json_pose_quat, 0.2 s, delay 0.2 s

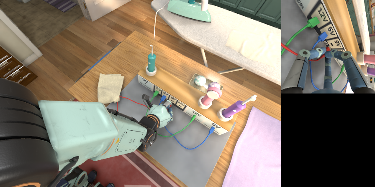R 618 -241 66, 79 -11 -61, 19 -90 40, 6, tips 0 -15 145, -1 -1 137, -15 8 146. Base. Camera 364 -270 661, 37 25 -89, 51 -86 -3
{"arm": {"position": [0.618, -0.241, 0.066], "rotation": [0.145, 0.880, 0.176, 0.418], "gripper": 0.006, "thumb": [0.000, -0.015, 0.145], "index": [-0.001, -0.001, 0.137], "middle": [-0.015, 0.008, 0.146]}, "base": [0.000, 0.000, 0.000]}

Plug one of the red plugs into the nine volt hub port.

{"arm": {"position": [0.623, -0.241, 0.065], "rotation": [0.150, 0.871, 0.199, 0.423], "gripper": 0.000, "thumb": [0.000, -0.001, 0.138], "index": [-0.002, -0.001, 0.137], "middle": [0.001, -0.007, 0.134]}}
